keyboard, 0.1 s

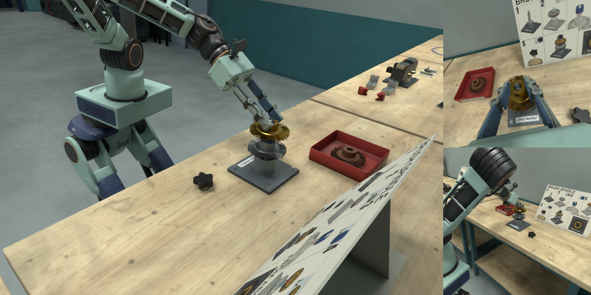R 136 336 715, 64 59 -50, -62 0 -79, 37. Base. Camera 497, 3 51 86, 100 -6 0

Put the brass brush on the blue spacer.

> z26
